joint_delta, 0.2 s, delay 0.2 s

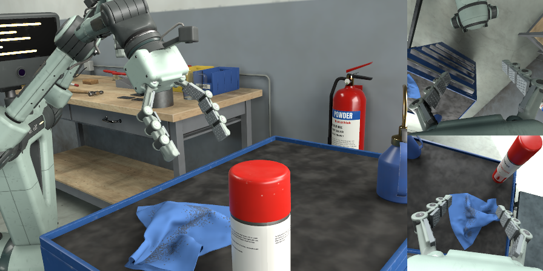R joints 136 -7 104 75 59 63 -24, 584 -591 147, 42 -40 -82, -69 -72 -1, 104. L joints 142 8 -89 66 -42 115 -110, 406 -36 245, 0 0 -100, 0 100 0, 116. Torso joints 255. Camera 576 -1196 331, 3 96 -27, 100 -4 -6

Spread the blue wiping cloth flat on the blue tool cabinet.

R494490493463464596551500 L500500500500500500500500
